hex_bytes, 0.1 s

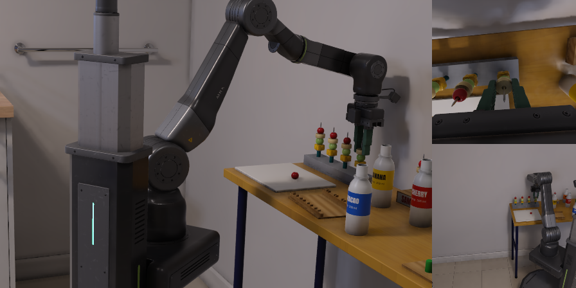R 419 431 1904, 0 100 0, 41 0 -91, 26. Base. Camera 1352, 1 22 98, 100 -4 0

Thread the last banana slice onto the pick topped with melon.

800800800800800800A47800800800
